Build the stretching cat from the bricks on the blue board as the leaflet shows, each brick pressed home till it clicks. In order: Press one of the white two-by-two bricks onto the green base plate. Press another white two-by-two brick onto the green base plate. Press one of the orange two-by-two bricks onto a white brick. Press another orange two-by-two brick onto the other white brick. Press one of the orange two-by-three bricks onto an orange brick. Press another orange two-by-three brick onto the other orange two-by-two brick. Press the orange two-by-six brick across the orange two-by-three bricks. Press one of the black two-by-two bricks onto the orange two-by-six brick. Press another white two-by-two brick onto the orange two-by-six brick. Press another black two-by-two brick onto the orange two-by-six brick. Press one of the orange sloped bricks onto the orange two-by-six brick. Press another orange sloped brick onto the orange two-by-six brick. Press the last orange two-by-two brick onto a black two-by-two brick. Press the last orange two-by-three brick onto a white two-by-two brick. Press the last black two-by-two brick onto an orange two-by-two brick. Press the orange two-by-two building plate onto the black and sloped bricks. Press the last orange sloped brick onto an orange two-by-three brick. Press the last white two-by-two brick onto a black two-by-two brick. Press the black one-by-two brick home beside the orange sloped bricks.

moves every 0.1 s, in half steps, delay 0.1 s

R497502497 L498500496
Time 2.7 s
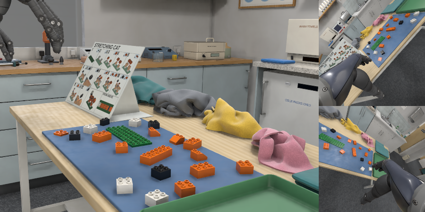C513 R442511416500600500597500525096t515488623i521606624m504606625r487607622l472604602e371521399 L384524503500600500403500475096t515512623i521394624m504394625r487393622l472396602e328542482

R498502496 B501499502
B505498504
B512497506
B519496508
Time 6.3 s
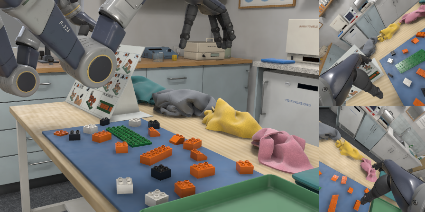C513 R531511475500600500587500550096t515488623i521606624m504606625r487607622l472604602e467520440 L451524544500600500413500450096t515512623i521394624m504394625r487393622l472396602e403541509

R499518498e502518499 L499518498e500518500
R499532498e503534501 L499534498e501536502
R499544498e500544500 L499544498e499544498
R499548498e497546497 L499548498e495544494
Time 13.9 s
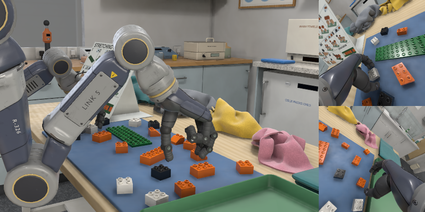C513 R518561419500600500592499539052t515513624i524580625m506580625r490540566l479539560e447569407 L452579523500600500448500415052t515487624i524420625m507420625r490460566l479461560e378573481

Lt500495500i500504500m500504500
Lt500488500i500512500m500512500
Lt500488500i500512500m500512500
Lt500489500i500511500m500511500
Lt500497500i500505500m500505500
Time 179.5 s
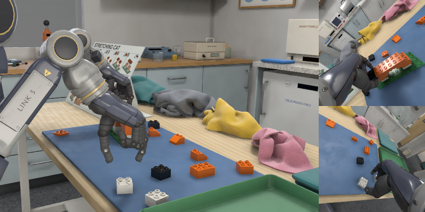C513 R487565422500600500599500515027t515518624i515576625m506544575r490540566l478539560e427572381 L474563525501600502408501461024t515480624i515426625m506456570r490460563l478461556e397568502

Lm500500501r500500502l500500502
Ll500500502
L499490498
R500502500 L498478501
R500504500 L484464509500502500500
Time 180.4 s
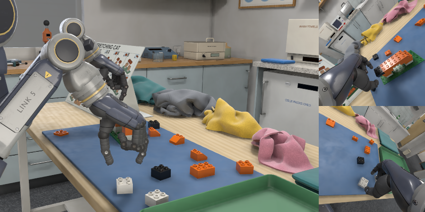C513 R488566422500600500599500515027t515518624i515576625m506544575r490540566l478539560e426572379 L467555529501600502406502465024t515480624i515425625m506456574r490460566l479461559e399566506

R499508503t499500500 L428502545500516500500
R499508503t500499500 L428502545500516500500
R498508501499500498500t501500500 L426498544498516501500t501501500
R498508501i500499500 L426494544498516501500
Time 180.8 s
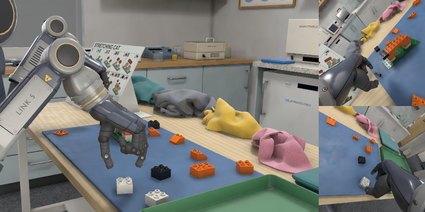C513 R487569423500600500599500515027t515518624i515576625m506544575r490540566l478539560e425571376 L451555539501600502402502478024t515480624i515425625m506456574r490460566l479461559e393567507

R498508501 L428494545499516503500t500501500e475490531
R499508503 L430496545499516503500e450488540
R499508503 L431498542500516500500e435486540
R498508501 L439500534500512500500e437486530
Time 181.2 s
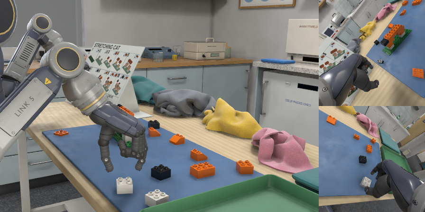C513 R487571424500600500599500515027t515518624i515575625m506544575r490540566l478539560e424570374 L435554549501600501400501491025t515481624i515425625m506456574r490460566l479461559e386565513

R497506499 L450498525498510501500e449486523
R497504499 L464496518498508501500e462488519
R498504501 L476498515500506500500
R500504500 L487502510e483494506
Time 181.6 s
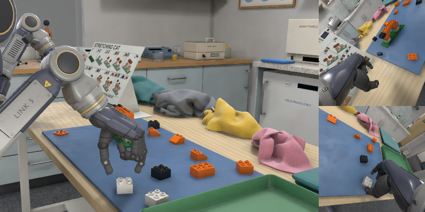C513 R487572424500600500599500515027t515518624i515575625m506544575r490540566l478539560e424570372 L424554556501600500400501499025t515481624i515425625m506456574r490460566l479461559e374562519

R501504497 L495506504
hold
hold
hold
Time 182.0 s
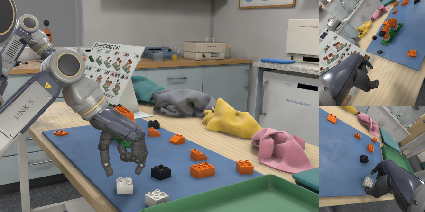C513 R487573424500600500599500515027t515518624i515575625m506544575r490540566l478539560e423570372 L422555558501600500400501501025t515481624i515425625m506456574r490460566l479461559e372562519

R499500498
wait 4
L498500496
hold
hold
R497504499
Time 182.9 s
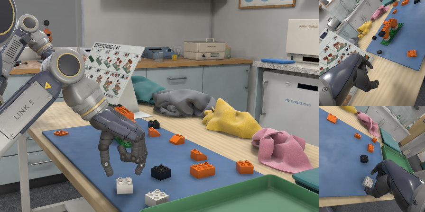C513 R487573424500600500599500515027t515518624i515575625m506544575r490540566l478539560e423570371 L422555557501600500400501500025t515481624i515425625m506456574r490460566l479461559e372562519

R497510499
R499516498
R499520498
R500518496
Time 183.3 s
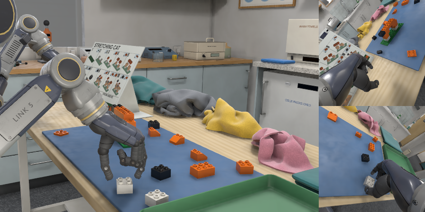C513 R487575424500600500599500515027t515518624i515575625m506544575r490540566l478539560e422569369 L422555557501600500400501500025t515481624i515425625m506456574r490460566l479461559e372562519

R500512496502502499500
R501510497
R500508500
hold
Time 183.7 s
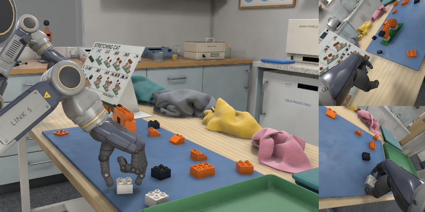C513 R487579424500600500599499515027t515518624i515575625m506544575r490540566l478539560e421568366 L422555557501600500400501500025t515481624i515425625m506456574r490460566l479461559e372562519

R499500498
Rt500504500i500497500
Rt500512500i500489500
Ri500489500
Rt499511500i500489500
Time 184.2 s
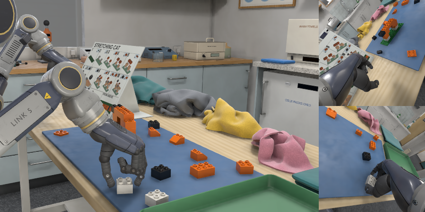C513 R487579424501600500599499515020t515522624i515571625m506544575r490540566l478539560e421568366 L422555557501600500400501500025t515481624i515425625m506456574r490460566l479461559e372562519

Rt500501499i500498499
Rt501505498i501494498m500500498r500500498l501500498
Rt501510497i502490497m500500497r500500497
Rt501512497m500500497r500500497l501500497
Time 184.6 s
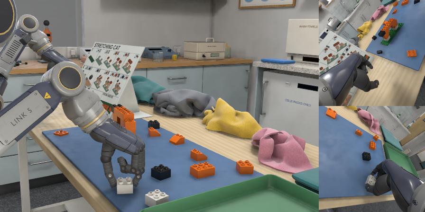C513 R487579424501600500599499515016t515525625i515568625m506544574r490540566l479539560e421568366 L422555557501600500400501500025t515481624i515425625m506456574r490460566l479461559e372562519

Rt501512497i501489497m500500497r500500497
Rm500500497r500500497l501500497
Rm500500497r500500497
Rm500500497r500500497l500500498
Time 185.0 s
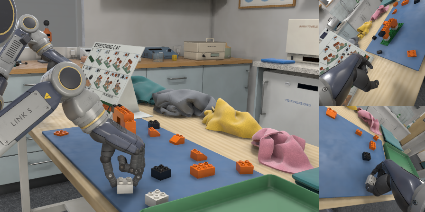C513 R487579424501600500599499515014t515526624i515568625m506544571r490540562l479539557e421568366 L422555557501600500400501500025t515481624i515425625m506456574r490460566l479461559e372562519

Rm500500497r500500497l500500498
R499496498
R498484496m500500497r500501498l500501498
R500468496
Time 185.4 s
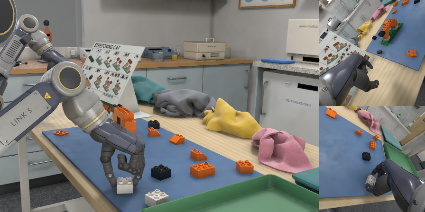C513 R487579424501600500599499515014t515526624i515567625m506544566r490540559l479539553e421568366 L422555557501600500400501500025t515481624i515425625m506456574r490460566l479461559e372562519

R501448497
R501432502m500501498r499501499l500501499
R498428514498498501500 L499498498
R494432531
